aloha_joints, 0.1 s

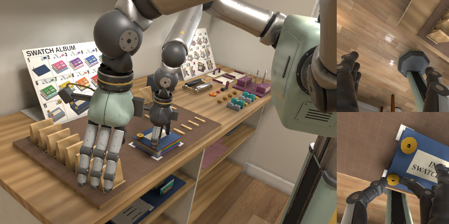R joints 107 6 -125 104 -55 9 -82, 457 -11 68, 0 -1 -100, -3 -100 1, 19, tips 0 -19 144, 23 85 142, 0 18 146, -23 87 141. L joints -25 141 13 107 -54 36 -133, 494 404 269, 0 0 -100, 0 -100 0, 126, tips 0 76 145, 23 -74 147, 0 -74 147, -23 -74 147. Torso joints 733. Base. Camera 355 875 610, 8 -90 -43, -98 -15 14
[-0.434, 2.454, 0.219, 1.869, -0.937, 0.626, -2.329, 1.00, 0.000, 0.076, 0.145, 0.023, -0.074, 0.147, 0.000, -0.074, 0.147, -0.023, -0.074, 0.147, 1.875, 0.098, -2.175, 1.816, -0.956, 0.160, -1.433, 0.15, 0.000, -0.019, 0.144, 0.023, 0.085, 0.142, 0.000, 0.018, 0.146, -0.023, 0.087, 0.141, 0.733, 0.000, 0.000, 0.000]

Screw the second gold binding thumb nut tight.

[-0.435, 2.455, 0.219, 1.868, -0.936, 0.626, -2.328, 1.00, 0.000, 0.076, 0.145, 0.023, -0.074, 0.147, 0.000, -0.074, 0.147, -0.023, -0.074, 0.147, 1.866, 0.105, -2.162, 1.814, -0.970, 0.147, -1.354, 0.03, 0.000, -0.006, 0.140, 0.023, 0.080, 0.144, 0.000, -0.003, 0.137, -0.023, 0.085, 0.143, 0.733, 0.000, 0.000, 0.000]
